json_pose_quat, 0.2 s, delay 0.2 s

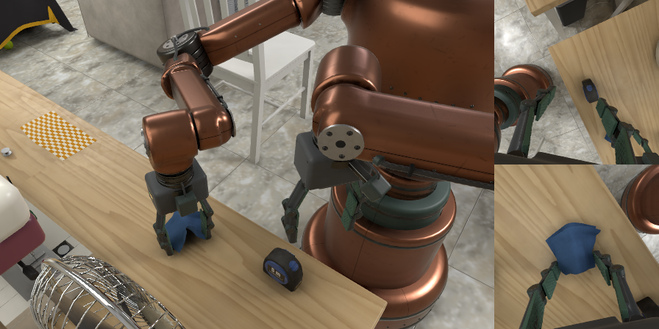R 654 -227 770, 0 0 -100, -91 42 0, 69. L 574 12 916, 1 0 -100, 78 -62 1, 85. Camera 971 173 1466, -56 -43 -71, -61 80 -1
{"right": {"position": [0.654, -0.227, 0.770], "rotation": [0.001, -0.540, 0.841, 0.001], "gripper": 0.069}, "left": {"position": [0.574, 0.012, 0.916], "rotation": [0.002, 0.901, 0.434, 0.003], "gripper": 0.085}}

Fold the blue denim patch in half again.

{"right": {"position": [0.655, -0.227, 0.769], "gripper": 0.060}}
